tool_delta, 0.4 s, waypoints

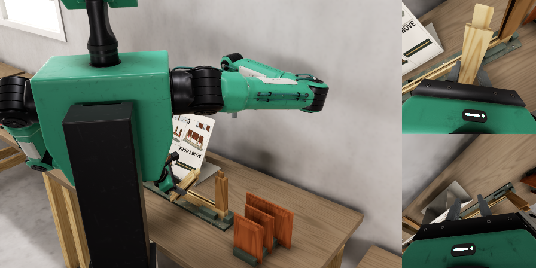R 106 675 1494, 0 100 -1, 35 -1 -94, 42. L -102 880 1265, 56 74 38, 24 30 -92, 39. Base. Camera 1775, -1 46 89, 100 3 0

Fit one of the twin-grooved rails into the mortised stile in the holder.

R500500500 L519489501514522476490 B500500500
